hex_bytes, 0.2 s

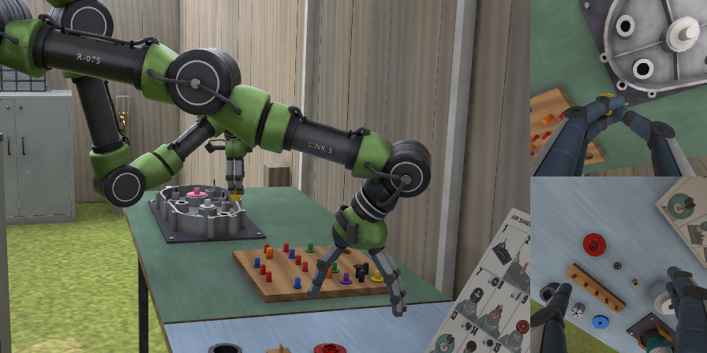R 161 434 1145, 0 100 -1, 90 0 -44, 126, tips 0 -75 146, 12 74 147, -12 74 147. L -63 434 1921, 4 100 -8, 20 7 98, 0, tips 0 -1 141, 12 -1 142, -12 -2 144. Base. Camera 567, 1 20 98, 100 -3 0

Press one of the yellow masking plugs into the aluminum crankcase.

8008008008008008000008008008008008008008008008009C19517E67E67DC6E7FFD800800800800800800800800800800800800
